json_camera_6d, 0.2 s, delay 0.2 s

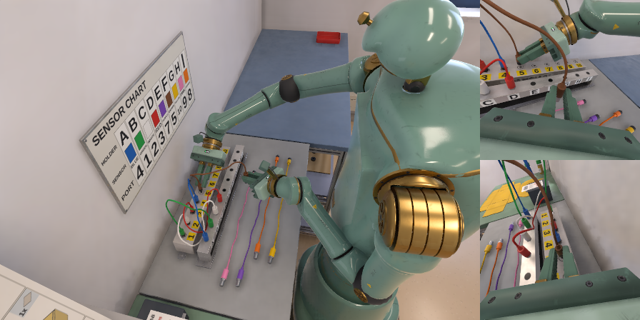R -132 79 967, -25 96 -16, -95 -20 26, 12. L 27 57 948, -63 -13 77, 70 -54 48, 14. Base. Camera 836, -5 -69 -72
{"right": {"position": [-0.132, 0.079, 0.967], "rotation": [-0.213, -0.215, -0.953, -0.945, -0.202, 0.257], "gripper": 0.012}, "left": {"position": [0.027, 0.057, 0.948], "rotation": [-0.347, -0.833, -0.430, 0.696, -0.536, 0.477], "gripper": 0.014}, "base": [0.000, 0.000, 0.000]}

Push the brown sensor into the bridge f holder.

{"right": {"position": [-0.132, 0.085, 0.973], "rotation": [-0.214, -0.214, -0.953, -0.945, -0.203, 0.258], "gripper": 0.000}, "left": {"position": [0.027, 0.057, 0.948], "rotation": [-0.346, -0.834, -0.430, 0.698, -0.535, 0.476], "gripper": 0.000}, "base": [0.000, 0.000, 0.000]}
